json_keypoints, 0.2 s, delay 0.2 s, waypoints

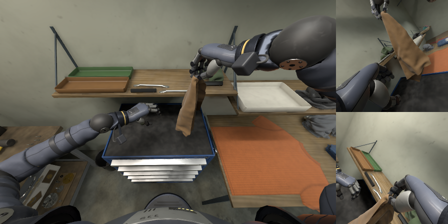R 457 -92 1450, 32 26 -91, 74 53 41, 0, tips 16 45 122, 21 58 125, 4 54 124, -13 52 121, -27 54 109. L 465 67 1218, 30 -48 -82, -52 64 -56, 47, tips 15 -16 124, 21 -78 125, 4 -77 125, -12 -78 121, -28 -80 109. Base. Head 0 49. Camera 129 0 1648, 66 0 -75, 0 -100 0
{"right": {"points": [419.6, -123.9, 1558.9, 450.0, -97.6, 1445.4, 464.8, -86.9, 1453.7], "thumb": [15.7, 44.9, 121.6], "index": [20.5, 57.7, 124.6], "middle": [4.3, 54.1, 124.3], "ring": [-12.5, 52.0, 121.2], "little": [-27.2, 54.0, 109.3]}, "left": {"points": [429.0, 124.9, 1317.3, 447.3, 88.4, 1199.7, 481.8, 45.5, 1237.3], "thumb": [14.9, -15.9, 124.3], "index": [20.9, -77.8, 125.2], "middle": [3.8, -77.5, 125.2], "ring": [-12.5, -78.4, 121.1], "little": [-27.8, -80.5, 109.4]}, "base": [0.0, 0.0, 0.000], "head": [0.001, 0.849]}

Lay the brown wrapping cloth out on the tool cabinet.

{"right": {"points": [421.6, -121.6, 1558.4, 450.5, -98.3, 1443.9, 466.6, -89.2, 1451.5], "thumb": [17.3, 55.9, 116.9], "index": [20.1, 48.8, 121.4], "middle": [4.6, 49.8, 122.3], "little": [-27.1, 54.0, 109.3]}, "left": {"points": [426.6, 126.8, 1310.8, 444.0, 83.1, 1195.3, 481.8, 44.2, 1235.5], "thumb": [15.1, -15.5, 124.2], "index": [20.9, -78.3, 125.1], "middle": [3.8, -77.7, 125.2], "little": [-27.5, -80.7, 108.9]}, "base": [0.4, 0.0, 0.000], "head": [0.001, 0.848]}
